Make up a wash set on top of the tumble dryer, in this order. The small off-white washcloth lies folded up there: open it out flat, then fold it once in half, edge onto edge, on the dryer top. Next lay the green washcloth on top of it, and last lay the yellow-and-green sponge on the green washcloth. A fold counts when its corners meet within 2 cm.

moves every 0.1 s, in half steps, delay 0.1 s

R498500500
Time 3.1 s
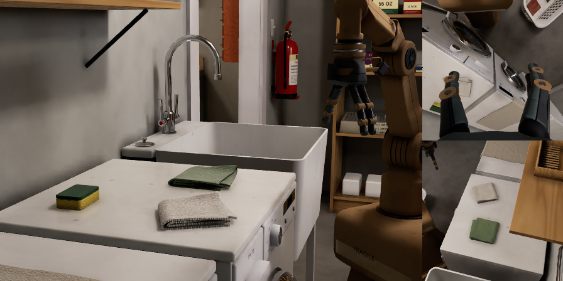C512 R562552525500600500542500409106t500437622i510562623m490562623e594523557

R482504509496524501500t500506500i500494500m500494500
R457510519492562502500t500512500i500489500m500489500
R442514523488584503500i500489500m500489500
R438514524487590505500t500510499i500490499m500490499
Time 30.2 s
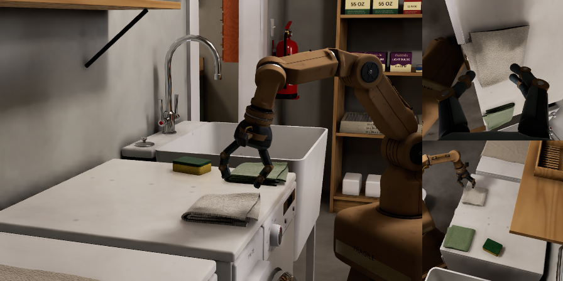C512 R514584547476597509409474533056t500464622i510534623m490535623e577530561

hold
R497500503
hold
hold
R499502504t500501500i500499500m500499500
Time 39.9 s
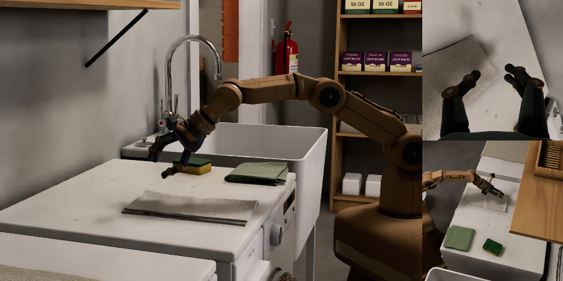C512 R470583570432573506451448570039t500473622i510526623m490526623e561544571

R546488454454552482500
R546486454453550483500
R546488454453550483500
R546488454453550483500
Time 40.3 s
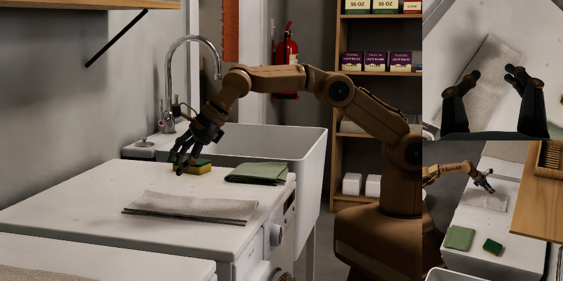C512 R479581561442581504476478595039t500473622i510526623m490526623e564540566

R546488454453550483500
R549488455453550483500
R543488458457546484500
R527492475473528490500
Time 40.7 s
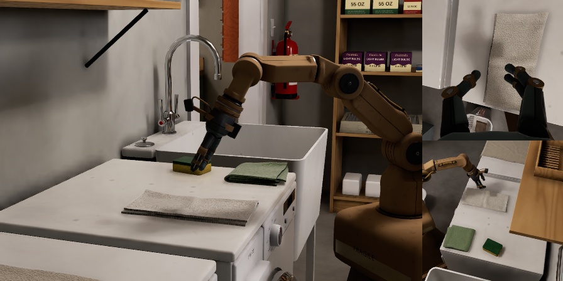C512 R491577549453588493519518597039t500473622i510526623m490526623e569536564

R509498494491510496500
hold
hold
hold
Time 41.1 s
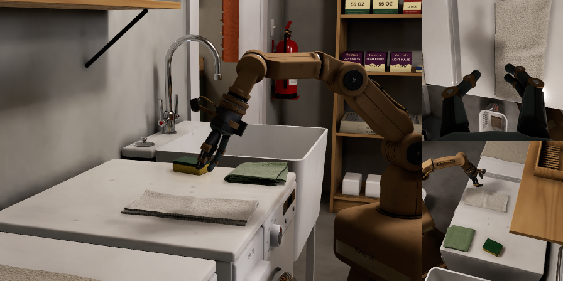C512 R494577547455589490528525593039t500473622i510526623m490526623e570534564

hold
R503530495513500495500
R509560487526502489500
R510570483532502488500
R511568485532502488500
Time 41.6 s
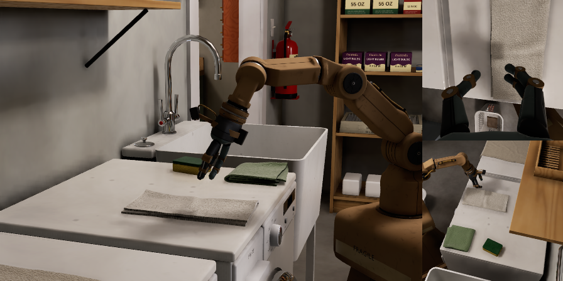C512 R494581546457590496528517594039t500473622i510526623m490526623e569536561

R508562490526502489500
R506556492518502491500
R503546497509500496500
R502534500
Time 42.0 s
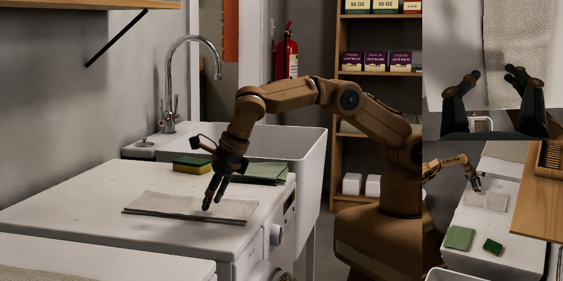C512 R497596543465592517530494595039t500473622i510526623m490526623e565544554

R500518502500500500500
hold
hold
hold
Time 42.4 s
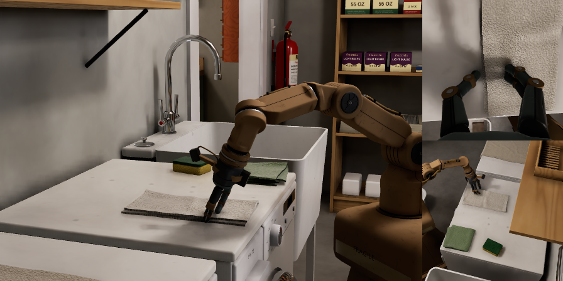C512 R497602543466592519530491595039t500473622i510526623m490526623e565545553

hold
hold
R499500502
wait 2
R499500504t500503500i500497500m500497500
R499500506t500505500i500495500m500495500
R502500508t500505500i500495500m500495500
R502500508t500505500i500495500m500495500
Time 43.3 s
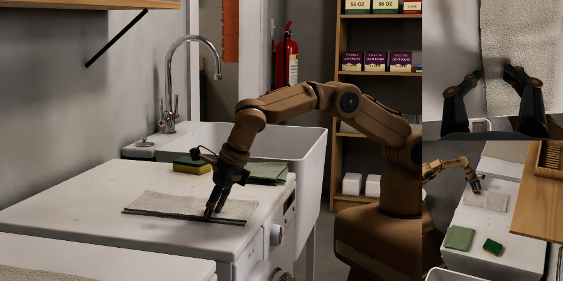C512 R497602544466592519530491595033t500476622i510523623m490523623e565544554

R500500508t500505500i500495500m500495500
R502500508t500505500i500495500m500495500
R502500508t500505500i500495500m500495500
R499500506t500505500i500495500m500495500
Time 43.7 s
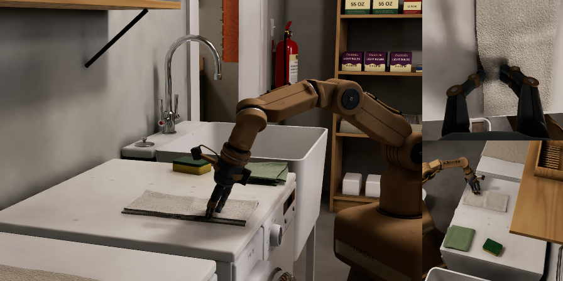C512 R498602545466592519530491595022t500482622i510518623m490517623e566543555

R499502506t500505500i500495500m500495500
R502502508t500505500i500495500m500495500
R502500508t500505500i500495500m500495500
R500500508t500505500i500495500m500495500
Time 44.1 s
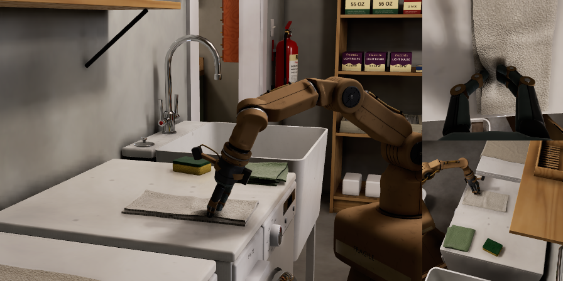C512 R498602546466592519530491595011t500487622i510512623m490512623e566542555

R500500508t500505500i500495500m500495500
R501500506t500506500i500494500m500495500
R501502504t500506500i500494500m500495500
Rt500506500i500494500m500495500
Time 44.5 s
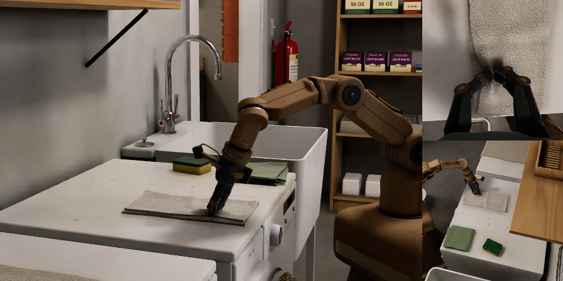C512 R499602547466592519530491595002t500491623i510508624m490508623e567541556

Rt500506499i500493499m500494500
R498498500t500503498i500492498m500493499
R498488500t500506497i500495498m500496498
R499476502t500510496i500493497m500494497
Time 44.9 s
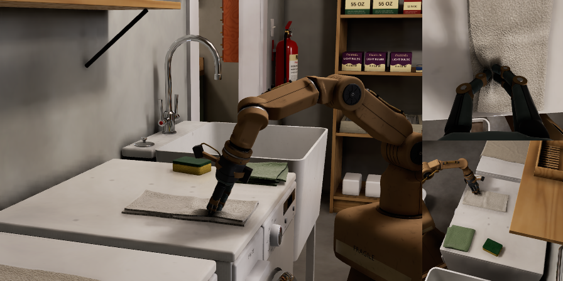C512 R499601547466592519530491595001t500491624i510505625m490506625e567541556

R499470502t500514494i500491496m500492496
R498470500t500516493i500490495m500490495
R498482500
hold
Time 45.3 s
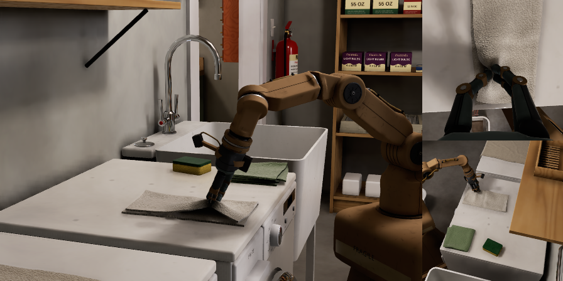C512 R499595547466592519530491595000t500492624i510505625m490506624e567540556

hold
R505478521477498491500
R510456541453494485500m500490496
R510450551449494484500
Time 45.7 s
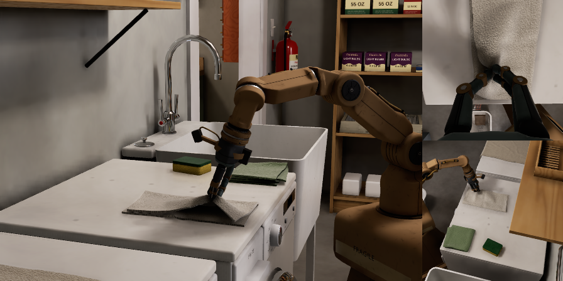C512 R499592550470595508529501596000t500492624i510505624m490506624e567539559

R511458555455494486500
R514466558465494490500
R517474562471494493500
R520484565474496496500
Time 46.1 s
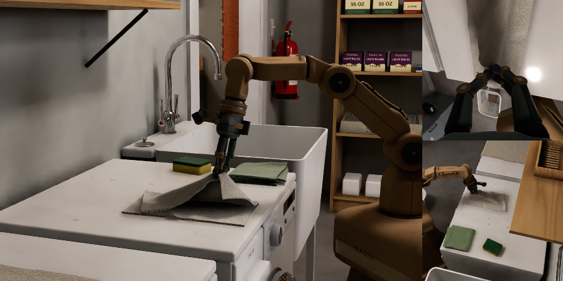C512 R503583561479595476526529592000t500492624i510505624m490506624e567536573

R521494567472498496500
R521502569472498496500
R519510567473498498500
R518518566479498499500
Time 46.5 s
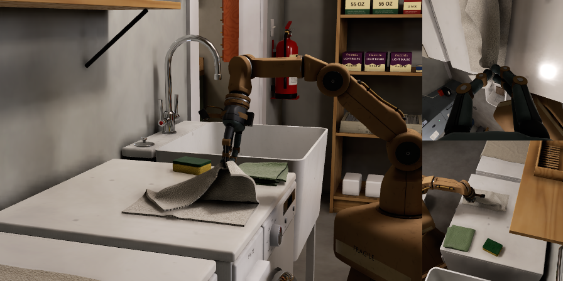C512 R507581576481588456525548584000t500492624i510504624m490505624e568537584

R519526561487498497500
R518534555491500498500
R515538552494500499500
R512536542496500499500
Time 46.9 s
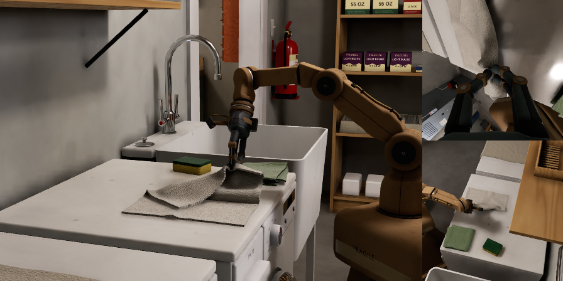C512 R511586587482583447525556579000t500492624i510504624m490505624e569541594

R510532531
R508532523
R505534521
R505536521
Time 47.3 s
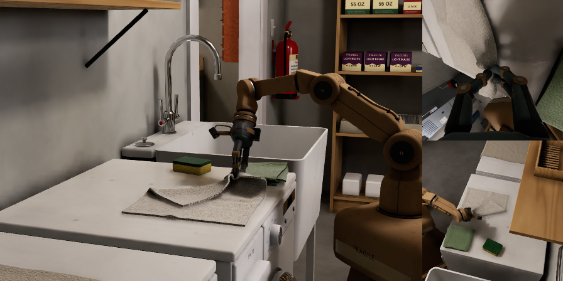C512 R514595596482581445525558577000t500492624i510504624m490505624e569544598

R505532519
R503520512
hold
hold
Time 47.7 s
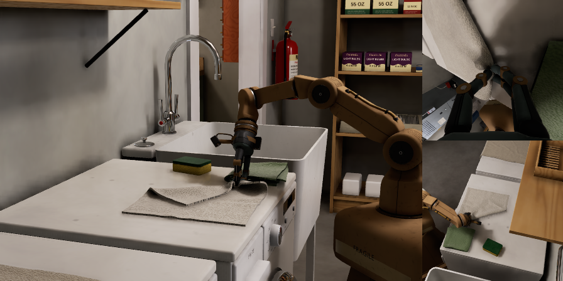C512 R515600599482582445525558578000t500492624i510504624m490505624e568546601

hold
hold
hold
R500500498
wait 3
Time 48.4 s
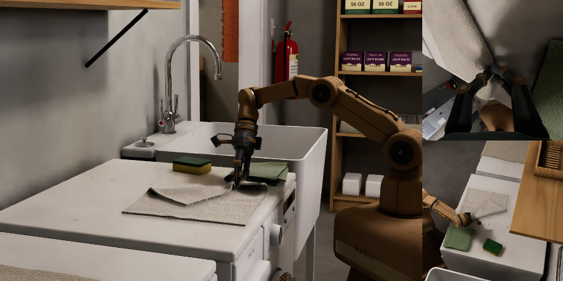C512 R515600599482582445525558578000t500492624i510504624m490505624e568546600

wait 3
Rt500512495i500493497m500494497
Rt500501497i500503499m500504499
Rt500488498i500515499m500514499
Rt500483498i500519499m500518499
Rt500483500i500518500m500516500
Rt500490500i500510500m500509500
Rt500497500
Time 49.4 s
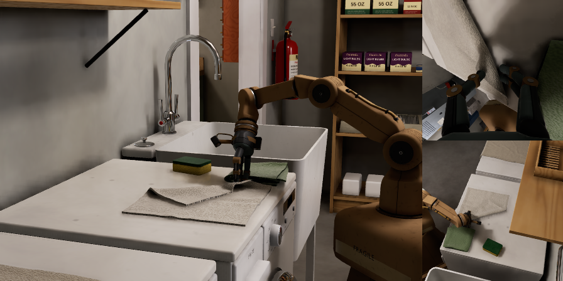C512 R515600599482582445525558578027t500479622i510520623m490520623e568546600

hold
R500500502
R501498504
R502492510
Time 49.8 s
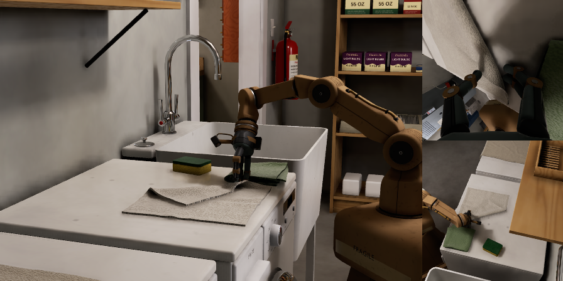C512 R515600599482582445525558578034t500475622i510524623m490524623e568546601

R504484516
R504476517
R504468516
R498462509505496505500
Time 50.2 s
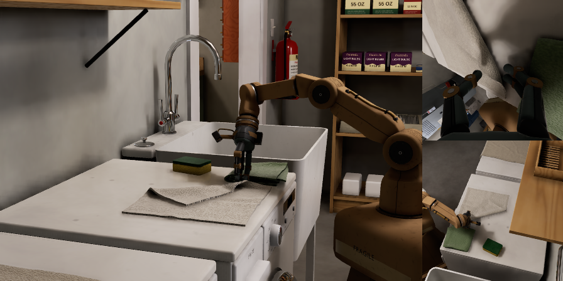C512 R516597602482582445525558578034t500475622i510524623m490524623e569547602

R489458497515488511500
R478462485526478514500
R467470473538466520500
R459476467547456523500
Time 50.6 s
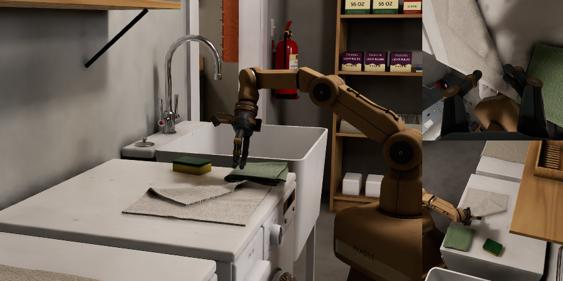C512 R514589603481585451517552584034t500475622i510524623m490524623e568545600

R456480463551454523500
R456480463551456523500
R456480463549456525500
R456480463549454525500
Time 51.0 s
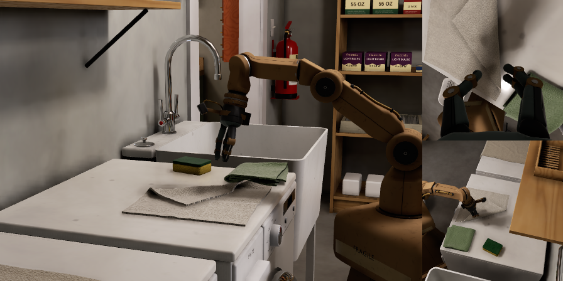C512 R505584596478595477481519596034t500475622i510524623m490524623e567540588

R456480463549454525500
R466484471538466520500
R485492487517484510500
R496498499
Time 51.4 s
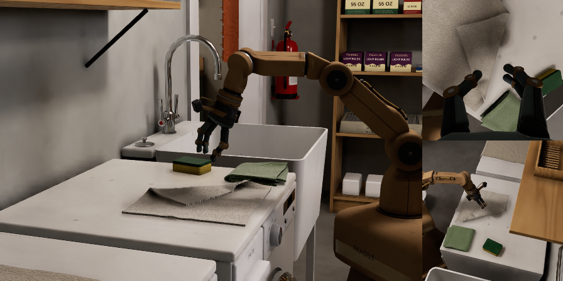C512 R496580588463593504448476582034t500475622i510524623m490524623e569535578

hold
hold
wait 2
R500502502
hold
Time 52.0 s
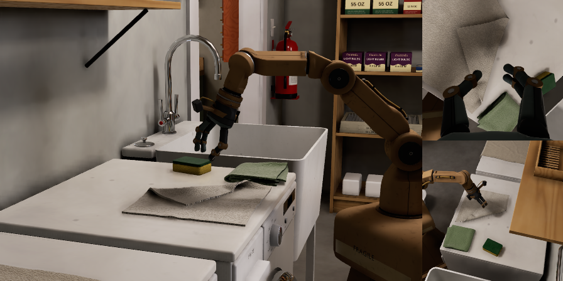C512 R495579587461592505447474581034t500475622i510524623m490524623e569535578

hold
hold
R493526481493496498500
R486550460488490493500
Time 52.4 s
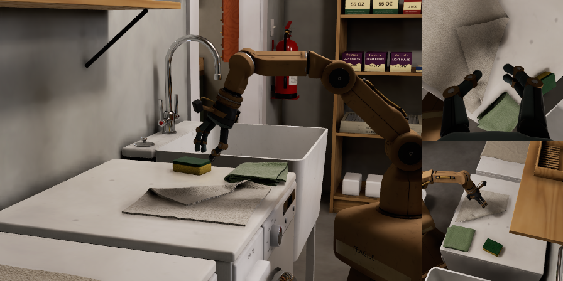C512 R495580587461592504447474581034t500475622i510524623m490524623e569535578

R484558450485488491500
R484558450485490491500
R488556458486492493500
R489552466488492495500
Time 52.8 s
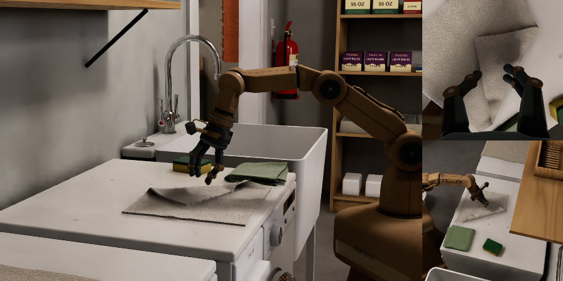C512 R492593576468594492440486579034t500475622i510524623m490524623e564540577

R493544481
R497534495
R500520500498500500500
hold
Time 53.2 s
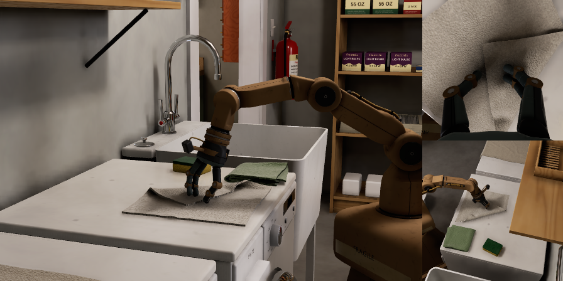C512 R491602572470594487437490577034t500475622i510524623m490524623e561544576

hold
hold
R497500503t500503500i500497500m500498500
R495500505t500505500i500495500m500496500
R495500505m500496500
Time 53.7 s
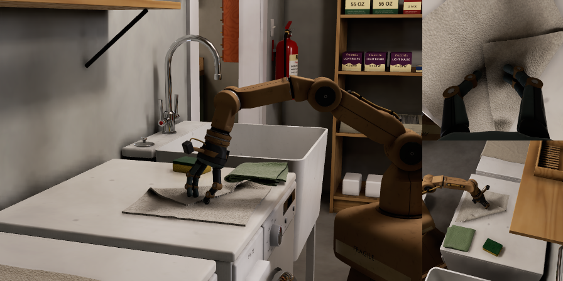C512 R491602573470594487437491577034t500476622i510524623m490524623e561545576

R495500505t500505500i500495500m500496500
R495502505t500505500i500495500m500496500
R495502505t500505500i500495500m500496500
R496500507t500505500i500495500m500496501
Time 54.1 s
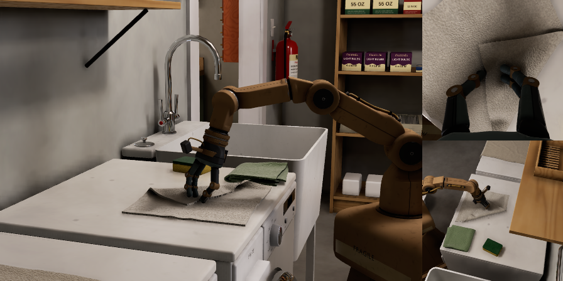C512 R490602574470594487437491577022t500482622i510518623m490519623e560546577

R496500507t500505500i500495500m500496501
R495500505t500505500i500495500m500496500
R495502505t500505500i500495500m500495500
R495502505t500505500i500495500m500495500
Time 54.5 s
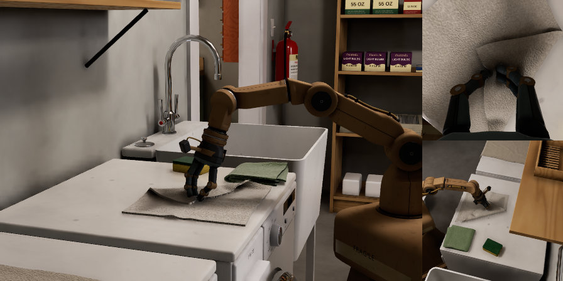C512 R489602575470594487437491577012t500487622i510512623m490514623e559547578

R495502505t500505500i500495500
Rt500505500i500495500m500496500
Rt500505500i500495500m500496500
R498502500t500506499i500494499m500495500
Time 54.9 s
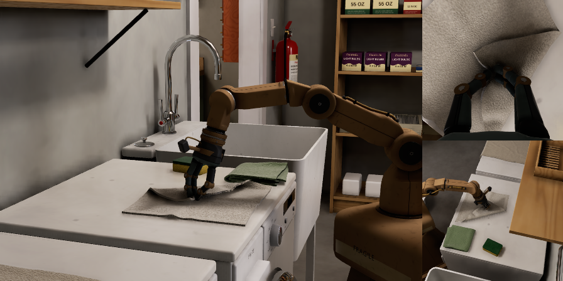C512 R489602576470594487437491577003t500492622i510508623m490510623e559549578

R498500500t500507499i500493499
R498488500500500502500t500502499i500493499m500494500
R498476500i500492499m500493499
R500470500501500504500m500492499
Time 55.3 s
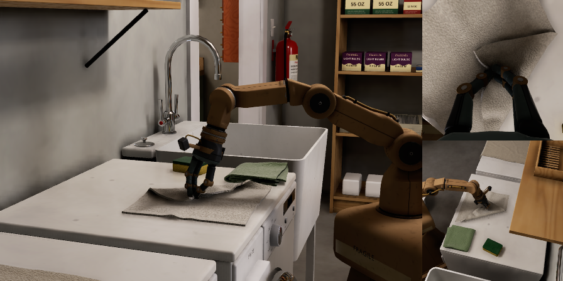C512 R488600576469594487437490577000t500492624i510505625m490508625e559548578

R500472500499500504500m500492498
R500482500t500509497i500494497m500495498
Rt500513495i500492496m500493496
Rt500516493i500490495m500491495
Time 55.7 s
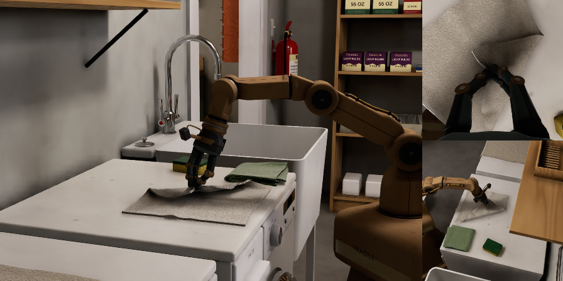C512 R488595576467593487438489577000t500491624i510502625m490505625e560546578

hold
hold
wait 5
R494480524502516510500
R488464550500532518500
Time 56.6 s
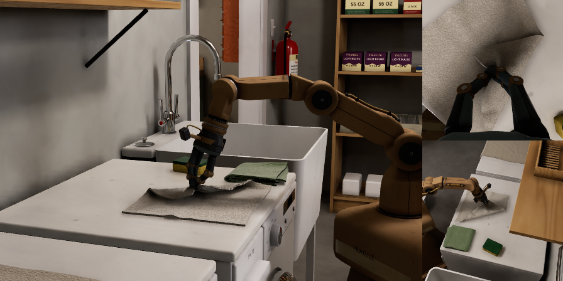C512 R488595576467593487438489577000t500494623i510498623m490506624e560546578

R487466565484532518500
R484478570467528518500
R483492574462526520500
R484506576460522520500
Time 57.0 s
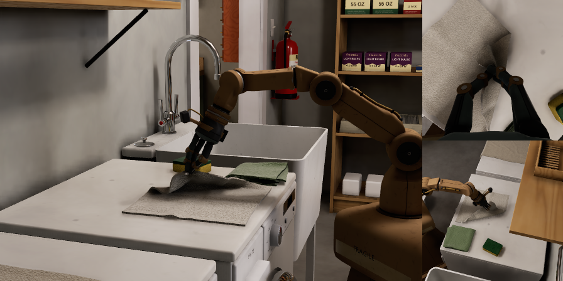C512 R485588588452586485458492591000t500494623i510498622m490507625e564542584

R485520572465524517500
R485530565472526513500
R488534550480524509500
R489536538487518505500
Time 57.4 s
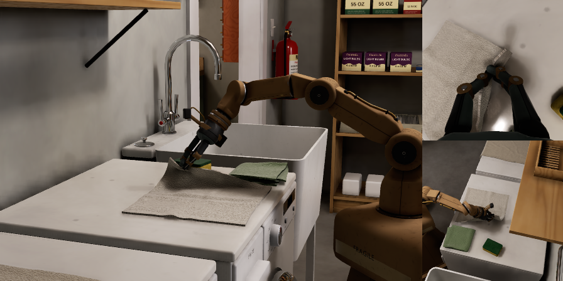C512 R482592604438574474475513596000t500495623i510497622m490507625e565547595

R491536529492514502500
R494534524494512501500
R497522513497508503500
Rt500511495
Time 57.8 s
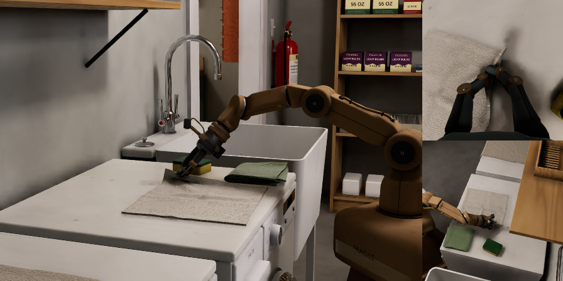C512 R480599611433570475486521597000t500495623i510497622m490507625e564552599

hold
hold
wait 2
R498500499
R498498499
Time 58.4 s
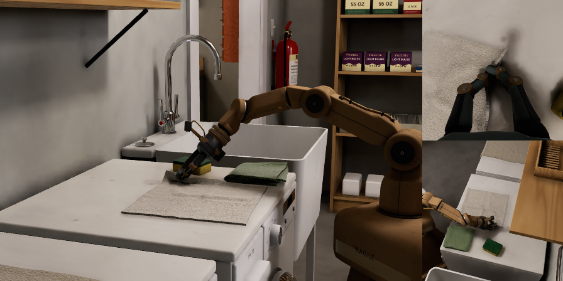C512 R480600612432569476487521597000t500495623i510497622m490507625e564552599

hold
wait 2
Rt500508496i500498499m500491496
Rt500498498i500508500m500500497
Rt500487500i500516501m500510499
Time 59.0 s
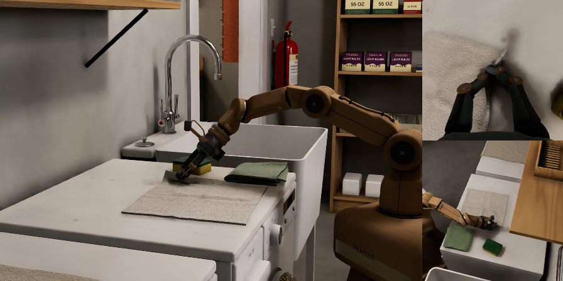C512 R480600611432569476487521597000t500495623i510497622m490507625e564552599

Rt500484500i500521501m500514499
Rt500483500i500519501m500514499
Rt500492500m500508500
hold
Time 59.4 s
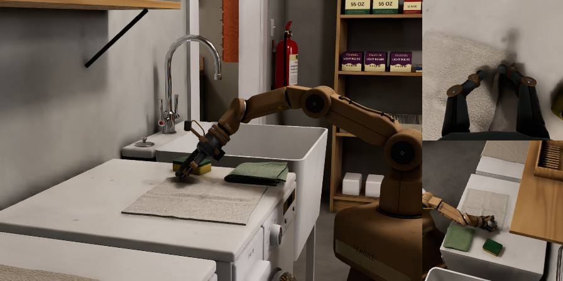C512 R480600611432569476487521597021t500481622i510515623m490518623e564552599

hold
R500500502
R503498503
R506492507
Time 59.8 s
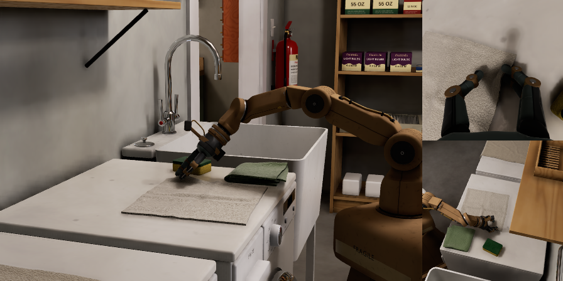C512 R480600612432569476487521597029t500478622i510520623m490521623e564552599

R507484513
R508478517
R508470515
R507464504500502498500
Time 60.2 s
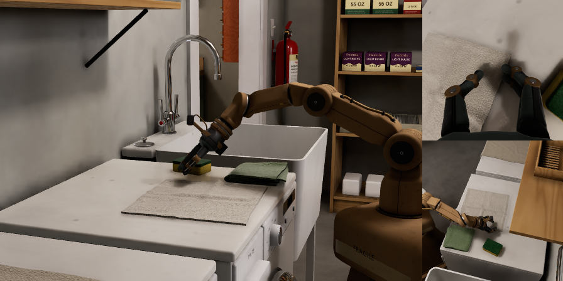C512 R481597614432569476487521597029t500478622i510520623m490521623e565551600

R509458485499504496500
R512462458498506492500
R515472426499510488500
R516480407498512484500
